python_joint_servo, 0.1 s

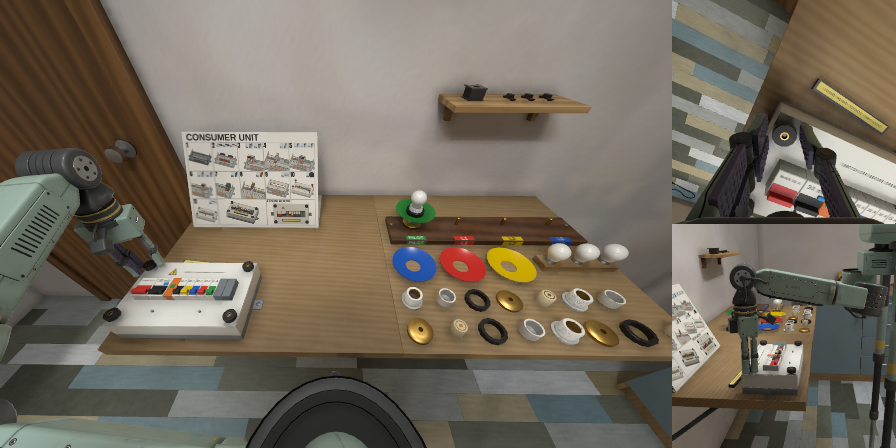R joints -93 98 79 81 84 102 166, 579 458 87, 0 0 -100, 42 -91 0, 34. Torso joints 580. Base. Head 0 42. Camera 239 0 517, 74 0 -67, 0 -100 0
arm.servo_j([-1.629, 1.704, 1.377, 1.414, 1.464, 1.778, 2.894])
arm.gripper.move(0.034)
torso.move(0.580)
base.move(0.000, 0.000, 0.000)
head.move(0.001, 0.734)

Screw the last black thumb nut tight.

arm.servo_j([-1.631, 1.704, 1.378, 1.416, 1.463, 1.776, 2.859])
